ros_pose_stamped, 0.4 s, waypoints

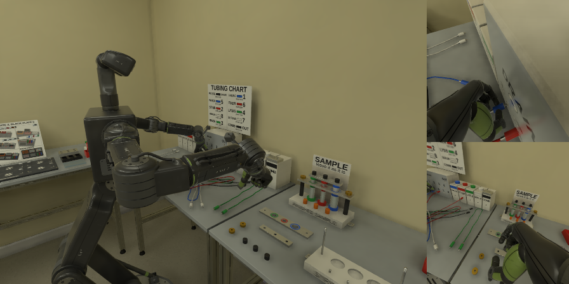R 424 -380 1070, -11 43 -90, 97 26 0, 17, tips 17 25 106, 17 69 108, 7 44 74, -10 41 66, -21 39 60. L 595 414 884, 48 -27 -84, 24 -87 42, 2, tips 18 -34 106, 19 -57 108, 7 -46 63, -10 -43 56, -22 -42 50. Base. Camera 24 -1003 1445, 38 88 -28, 92 -40 -1
right_pose: {position: {x: 0.4235, y: -0.3799, z: 1.0699}, orientation: {x: -0.594, y: -0.772, z: -0.139, w: 0.180}}
right_gripper: {position: 0.0168}
right_thumb: {thumb_x: 0.0172, thumb_y: 0.0248, thumb_z: 0.1063}
right_index: {index_x: 0.0169, index_y: 0.0695, index_z: 0.1078}
right_middle: {middle_x: 0.0066, middle_y: 0.0436, middle_z: 0.0742}
right_ring: {ring_x: -0.0100, ring_y: 0.0405, ring_z: 0.0657}
right_little: {little_x: -0.0211, little_y: 0.0388, little_z: 0.0598}
left_pose: {position: {x: 0.5952, y: 0.4135, z: 0.8842}, orientation: {x: 0.943, y: 0.171, z: 0.221, w: 0.183}}
left_gripper: {position: 0.0023}
left_thumb: {thumb_x: 0.0183, thumb_y: -0.0341, thumb_z: 0.1061}
left_index: {index_x: 0.0194, index_y: -0.0572, index_z: 0.1080}
left_middle: {middle_x: 0.0066, middle_y: -0.0455, middle_z: 0.0626}
left_ring: {ring_x: -0.0101, ring_y: -0.0431, ring_z: 0.0559}
left_little: {little_x: -0.0223, little_y: -0.0419, little_z: 0.0503}
base: {forward: 0.0000, left: 0.0000, turn_left: 0.000}

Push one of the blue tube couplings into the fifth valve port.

right_pose: {position: {x: 0.4234, y: -0.3799, z: 1.0700}, orientation: {x: -0.594, y: -0.772, z: -0.139, w: 0.180}}
right_gripper: {position: 0.0170}
right_thumb: {thumb_x: 0.0169, thumb_y: 0.0244, thumb_z: 0.1068}
right_index: {index_x: 0.0171, index_y: 0.0702, index_z: 0.1073}
right_middle: {middle_x: 0.0066, middle_y: 0.0436, middle_z: 0.0743}
right_ring: {ring_x: -0.0100, ring_y: 0.0405, ring_z: 0.0648}
right_little: {little_x: -0.0208, little_y: 0.0387, little_z: 0.0599}
left_pose: {position: {x: 0.6015, y: 0.4144, z: 0.8864}, orientation: {x: 0.942, y: 0.170, z: 0.222, w: 0.183}}
left_gripper: {position: 0.0000}
left_thumb: {thumb_x: 0.0205, thumb_y: -0.0467, thumb_z: 0.1000}
left_index: {index_x: 0.0206, index_y: -0.0457, index_z: 0.1010}
left_ring: {ring_x: -0.0102, ring_y: -0.0432, ring_z: 0.0558}
left_little: {little_x: -0.0213, little_y: -0.0419, little_z: 0.0513}
base: {forward: 0.0000, left: 0.0001, turn_left: 0.000}
